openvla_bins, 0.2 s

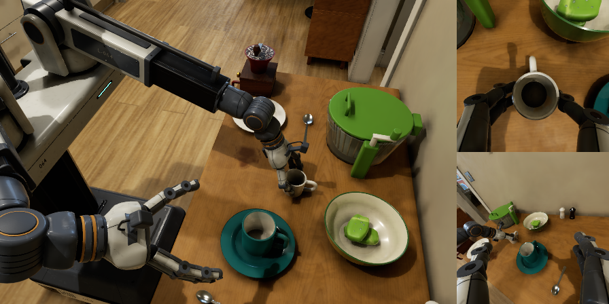R -45 121 511, 84 5 54, 24 86 -45, 126, tips 0 -75 146, 12 74 147, -12 74 147. L 187 80 916, 46 70 54, -35 70 -62, 52, tips 0 39 145, 12 -30 147, -12 -31 146. Camera 781, 0 -67 -75

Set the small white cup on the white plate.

128 128 128 128 128 128 255 128 128 128 128 128 128 128 128 128 127 119 121 128 128 128 75 128 124 126 128 131 127 128 131 127
